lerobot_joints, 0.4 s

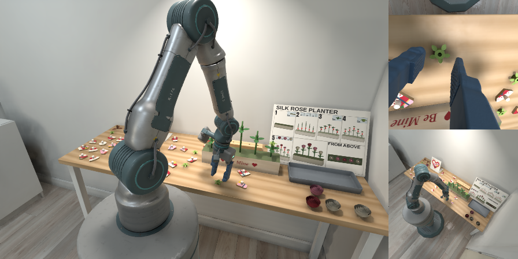R joints 32 25 135 25 24 -35, 362 -158 48, 6 16 -98, 35 92 17, 44. Torso joints 156. Base. Camera -380 -281 600, 87 25 -41, 27 -96 -2
{"j1.pos": 32.1, "j2.pos": 25.1, "j3.pos": 135.1, "j4.pos": 25.1, "j5.pos": 23.8, "j6.pos": -34.7, "grip.pos": 49, "t1.pos": 155.8, "forward.pos": 0.0, "left.pos": 0.0, "turn_left.pos": 0.0}

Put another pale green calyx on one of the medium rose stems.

{"j1.pos": 31.8, "j2.pos": 25.8, "j3.pos": 135.3, "j4.pos": 25.9, "j5.pos": 23.1, "j6.pos": -35.9, "grip.pos": 49, "t1.pos": 155.9, "forward.pos": 0.1, "left.pos": -0.1, "turn_left.pos": 0.0}
